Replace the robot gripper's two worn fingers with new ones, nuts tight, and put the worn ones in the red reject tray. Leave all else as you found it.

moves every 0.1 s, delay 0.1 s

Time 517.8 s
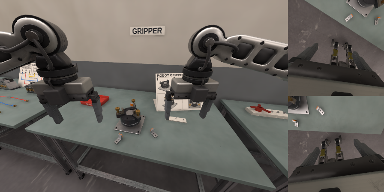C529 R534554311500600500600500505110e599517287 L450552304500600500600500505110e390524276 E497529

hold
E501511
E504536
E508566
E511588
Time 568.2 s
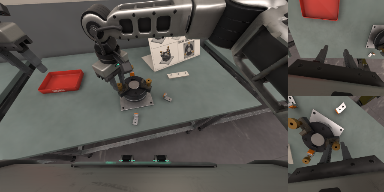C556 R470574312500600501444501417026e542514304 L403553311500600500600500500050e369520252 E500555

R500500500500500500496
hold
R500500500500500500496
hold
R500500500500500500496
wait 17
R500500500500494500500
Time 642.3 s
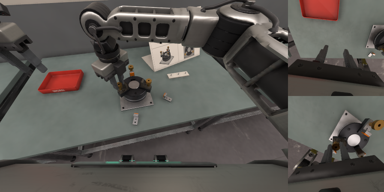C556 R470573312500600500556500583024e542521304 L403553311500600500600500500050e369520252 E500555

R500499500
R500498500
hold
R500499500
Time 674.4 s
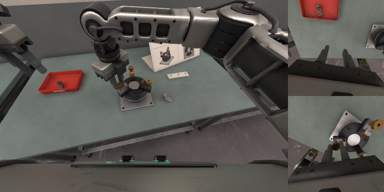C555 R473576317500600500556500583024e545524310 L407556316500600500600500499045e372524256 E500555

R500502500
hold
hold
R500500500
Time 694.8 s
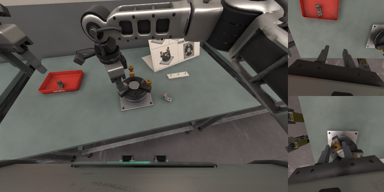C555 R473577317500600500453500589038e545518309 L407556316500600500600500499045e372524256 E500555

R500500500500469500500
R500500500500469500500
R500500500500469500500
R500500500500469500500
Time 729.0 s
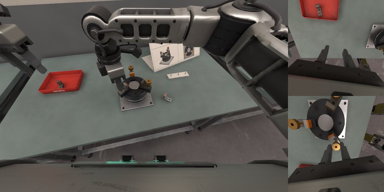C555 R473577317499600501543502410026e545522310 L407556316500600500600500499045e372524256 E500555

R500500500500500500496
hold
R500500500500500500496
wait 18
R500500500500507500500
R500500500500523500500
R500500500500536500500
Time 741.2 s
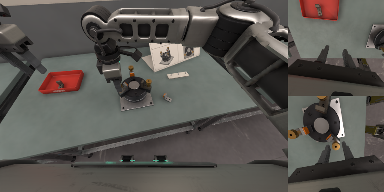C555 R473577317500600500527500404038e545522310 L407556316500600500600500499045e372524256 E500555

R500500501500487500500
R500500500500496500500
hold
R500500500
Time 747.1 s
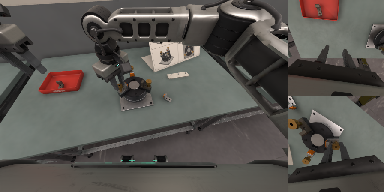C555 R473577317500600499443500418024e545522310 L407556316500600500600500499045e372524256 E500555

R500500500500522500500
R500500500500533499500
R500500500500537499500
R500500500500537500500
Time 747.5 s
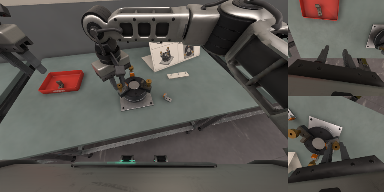C555 R473577317501600499419500442024e545521309 L407556316500600500600500499045e372524256 E500555

R500500500500537500500
R500500500500537499500
R500500500500538499500
R500500500500538499500
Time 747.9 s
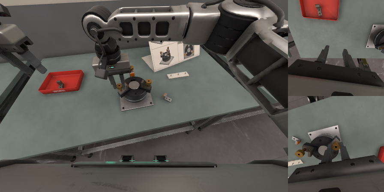C555 R473577317500600499401500486024e545521309 L407556316500600500600500499045e372524256 E500555

R500500500501537499500
R500500500501537499500
R500500500500538499500
R500500500500538500500
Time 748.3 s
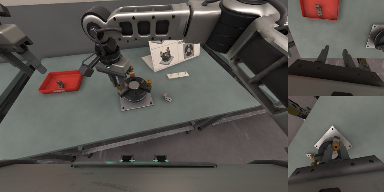C555 R473577317501600499412501547024e545519309 L407556316500600500600500499045e372524256 E500555

R500500500500537500500
R500500500500537499500
R500500500500531499500
R500500500500516500500
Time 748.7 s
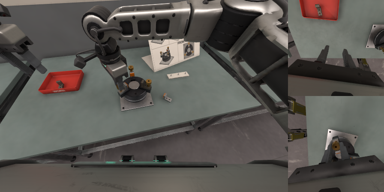C555 R473577317500600499444501583024e545518309 L407556316500600500600500499045e372524256 E500555

hold
hold
R500500500500500500514
hold
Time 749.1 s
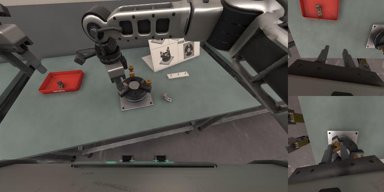C555 R473577317500600499457501590024e545518309 L407556316500600500600500499045e372524256 E500555

hold
hold
hold
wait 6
R500500500500494500500
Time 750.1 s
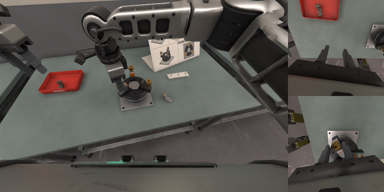C555 R473577317500600499457501590038e545518309 L407556316500600500600500499045e372524256 E500555

R500500500500482500500
R500500500500473500500
R500500500500469500500
R500500500500469501500
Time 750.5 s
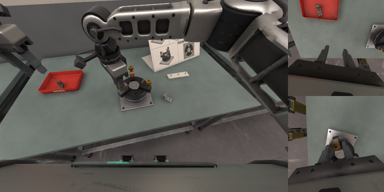C555 R473577317501600499433501574038e545519309 L407556316500600500600500499045e372524256 E500555

R500500500500469501500
R500500500500469500500
R499500500500469500500
R499500500500469500500
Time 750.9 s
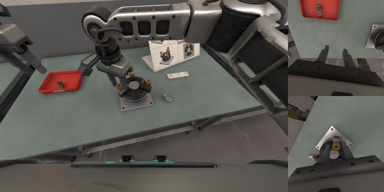C555 R473577317501600499407501536038e545519309 L407556316500600500600500499045e372524256 E500555

R500500500500469500500
R500500499500469500500
R500500499500469500500
R500500500500469500500
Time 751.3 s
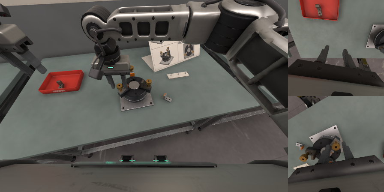C555 R473577317501600499400501491038e545520309 L407556316500600500600500499045e372524256 E500555

R500500500499469501500
R500500501499469501500
R501500501500469500500
R500500500500469500500
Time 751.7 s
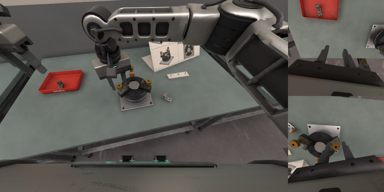C555 R473577317500600499415500447038e545521310 L407556316500600500600500499045e372524256 E500555

R500500499500468500500
R500500500500468501500
R500500500500469501500
R500500500500469500500
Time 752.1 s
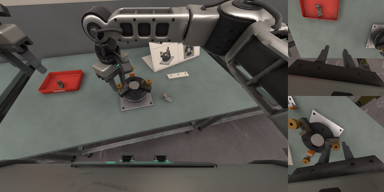C555 R473577317500600499454499411038e545522310 L407556316500600500600500499045e372524256 E500555

R500500500500469500500
R500500500500469500500
R500500500500469500500
R500500500500469500500
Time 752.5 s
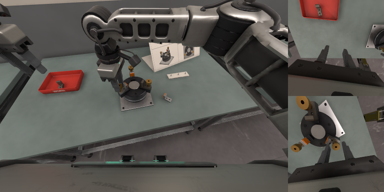C555 R473577317501600499493499400038e545522310 L407556316500600500600500499045e372524256 E500555

R500500500500469501500
R500500500500469501500
R500500500500475500500
R500500500500487500500
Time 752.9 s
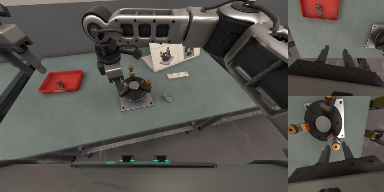C555 R473577317500600500537500407038e545523310 L407556316500600500600500499045e372524256 E500555

hold
R500500501
hold
hold
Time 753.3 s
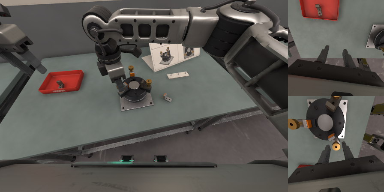C555 R473577317500600500543500410038e545523310 L407556316500600500600500499045e372524256 E500555

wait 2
R500500500500500500496
hold
R500500500500500500496
hold
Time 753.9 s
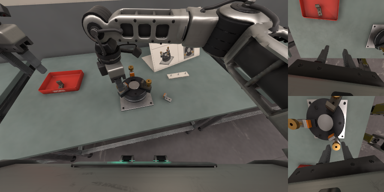C555 R473577317500600500543500410030e545523310 L407556316500600500600500499045e372524256 E500555

R500500500500500500496
hold
R500500500500500500496
hold
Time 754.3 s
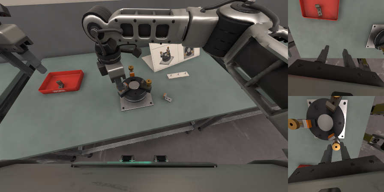C555 R474577317500600499543499410024e545523310 L407556315500600500600500499045e372524256 E500555

R500500500500500500496
hold
R500500500500500500496
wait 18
R500500500500508500500
R500500500500523499500
R500500500500535499500
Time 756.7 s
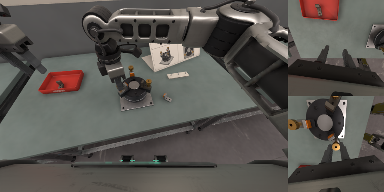C555 R473577317500600499539499408024e545523310 L407556316500600500600500499045e372524256 E500555

R500500500500540500500
R500500500500540500500
R500500500500540500500
R500500500500540499500
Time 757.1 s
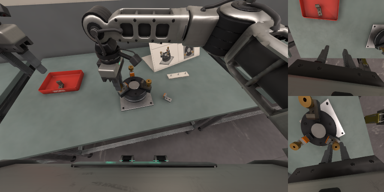C555 R473577317500600499485499401024e545522310 L407556316500600500600500499045e372524256 E500555

R500500500500540499500
R500500500500541500500
R500500500500541500500
R500500500500540499500
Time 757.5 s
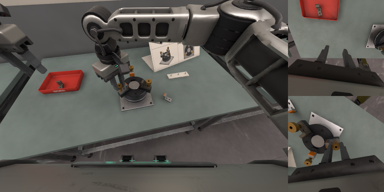C555 R473577317500600499432499427024e545521310 L407556316500600500600500499045e372524256 E500555

R500500500500540499500
R500500500500541500500
R500500500501541500500
R500500500500541499500
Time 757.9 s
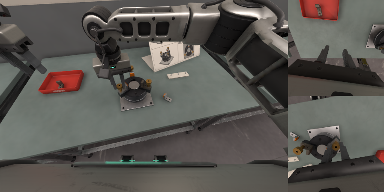C555 R473577317500600499403500477024e545521309 L407556316500600500600500499045e372524256 E500555

R500500500500541499500
R500500500500541499500
R500500500500540499500
R500500500500541500500
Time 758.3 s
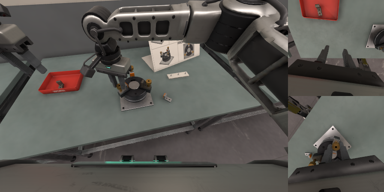C555 R473577317500600499407501536024e545520309 L407556316500600500600500499045e372524256 E500555

R500500500500541500500
R500500501500541499500
R500500501500533499500
R500500500500518500500
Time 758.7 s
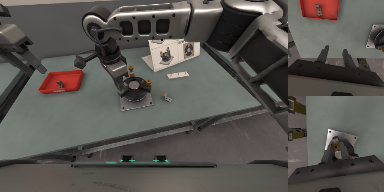C555 R473577317500600499443501582025e545518309 L407556316500600500600500499045e372524256 E500555

hold
hold
R500500500500500500515
R500500500500500500514
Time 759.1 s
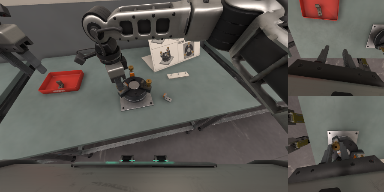C555 R473577317500600499457501590024e545518309 L407556315500600500600500499045e372524256 E500555

hold
hold
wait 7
R500500500500494500500
R500500500500482500500
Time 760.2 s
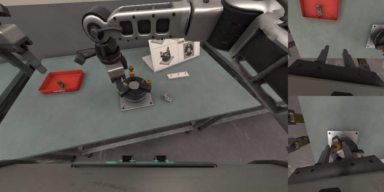C555 R473577317500600499457501590038e545518309 L407556316500600500600500499045e372524256 E500555

R500500500500473500500
R500500500500469500500
R500500500500469501500
R500500500500469501500
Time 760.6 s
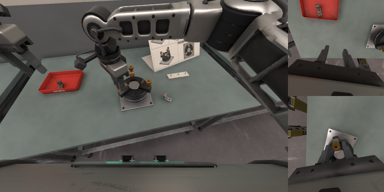C555 R473577317500600499425501566038e545519309 L407556316500600500600500499045e372524256 E500555

R500500500500469500500
R500500500500469500500
R499500500500469500500
R500500500500469500500
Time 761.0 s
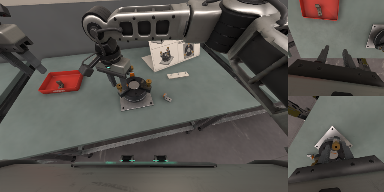C555 R473577317500600499405501531038e545520309 L407556315500600500600500499045e372524256 E500555

R500500499500469500500
R500500500500469500500
R500500500500469500500
R500500500499469501500
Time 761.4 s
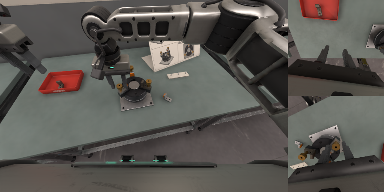C555 R473577317501600499401501485038e545520309 L407556316500600500600500499045e372524256 E500555

R500500500499468501500
R501500500500469500500
R500500500500469500500
R500500500500469500500
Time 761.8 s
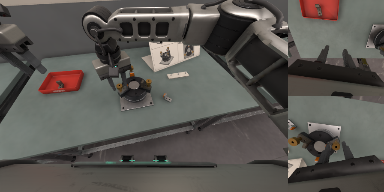C555 R473577317501600499419500442038e545521309 L407556316500600500600500499045e372524256 E500555

R500500500500469501500
R500500499500469501500
R500500500500469500500
R500500500500469500500
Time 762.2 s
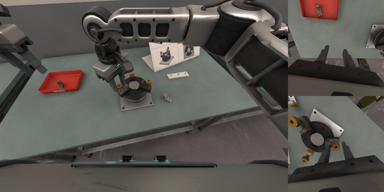C555 R473577317500600499453499412038e545522310 L407556316500600500600500499045e372524256 E500555

R500500500500469500500
R500500500500469500500
R500500500500469500500
R500500500500469501500
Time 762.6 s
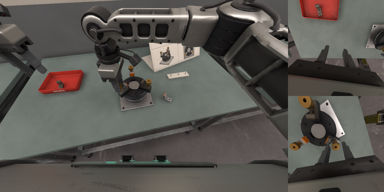C555 R473577317501600499498499400038e545522310 L407556316500600500600500499045e372524256 E500555

R500500501500469501500
R500500501500475500500
R500500500500487500500
R500500499500496500500
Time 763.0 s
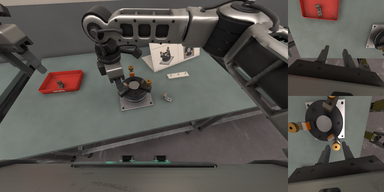C555 R474577317500600500540499408038e545523310 L407556316500600500600500499045e372524256 E500555

R500500500
hold
hold
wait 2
R500500500500500500496
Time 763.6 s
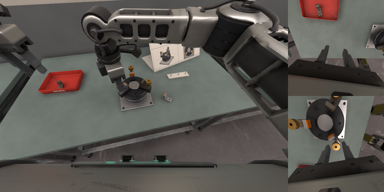C555 R473577317500600500543499410038e545523310 L407556316500600500600500499045e372524256 E500555

hold
R500500500500500500496
hold
R500500500500500500496
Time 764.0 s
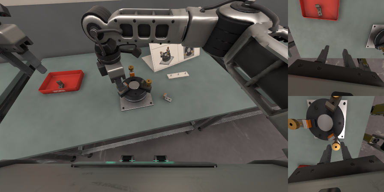C555 R473577317500600500543499410030e545523310 L407556316500600500600500499045e372524256 E500555

hold
R500500500500500500496
hold
R500500500499500500496
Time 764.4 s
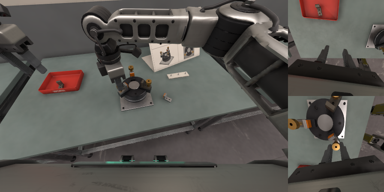C555 R473577317500600500543500410024e545523310 L407556316500600500600500499045e372524256 E500555

hold
R500500500500500500500
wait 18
R500500500500508500500
R500500500500523500500
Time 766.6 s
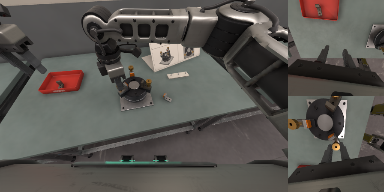C555 R473577317500600499543499410024e545523310 L407556316500600500600500499045e372524256 E500555

R500500500500536499500
R500500500500541499500
R500500500500541500500
R500500500500540500500
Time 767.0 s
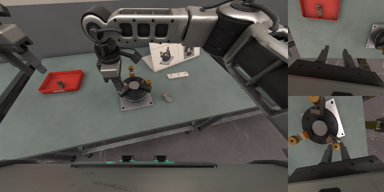C555 R473577317501600499500499400025e545522310 L407556316500600500600500499045e372524256 E500555

R500500500500540499500
R500500500500541499500
R500500500500541500500
R500500500500486500500
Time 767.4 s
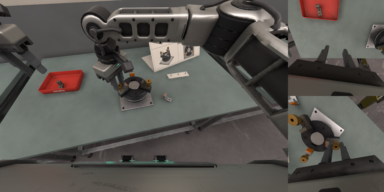C555 R473577317501600499444500417025e545522310 L407556316500600500600500499045e372524256 E500555

hold
hold
hold
hold
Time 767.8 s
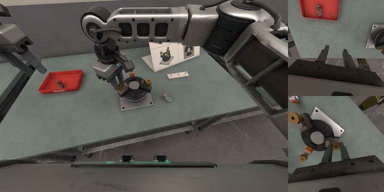C555 R473577317501600499454500411024e544522309 L407556316500600500600500499045e372524256 E500555

R500500500500500500514
hold
hold
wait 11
R500500500500494500500
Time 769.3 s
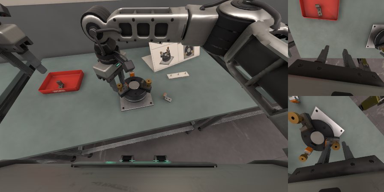C555 R473577317501600499454500411038e544522309 L407556316500600500600500499045e372524256 E500555

R500500500500482500500
R500500500500473500500
R500500500500469500500
R500500500500469501500
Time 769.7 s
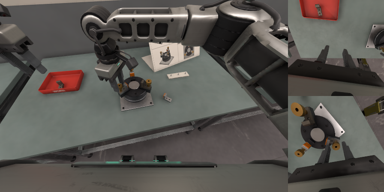C555 R473577317501600499476500403038e544522309 L407556316500600500600500499045e372524256 E500555

R500500500500469501500
R500500501500475500500
R500500500500487500500
hold
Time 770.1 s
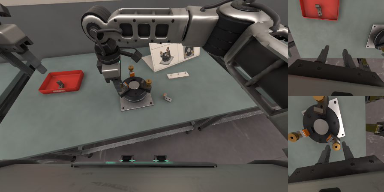C555 R473577318501600500521500402038e545522310 L407556316500600500600500499045e372524256 E500555

R500500500
hold
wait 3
R500500500500500500462
hold
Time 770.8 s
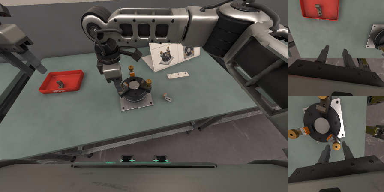C555 R473577317500600500522500402038e545522310 L407556316500600500600500499045e372524256 E500555

hold
hold
hold
hold
hold
hold
hold
hold
hold
R500500500
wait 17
R500500500500502500500
R500500500500506500500
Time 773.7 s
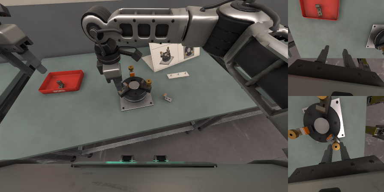C555 R473577317500600500522500402024e545522310 L407556316500600500600500499045e372524256 E500555

R500500500500510500500
R500500500500511499500
R500500500500511499500
R500500500500511500500
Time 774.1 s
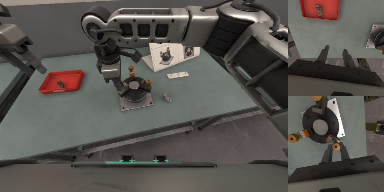C555 R473577317501600500511500401024e545522310 L407556316500600500600500499045e372524256 E500555

R500500500500512500500
R500500500500512500500
R500500500500512500500
R500500500500510500500
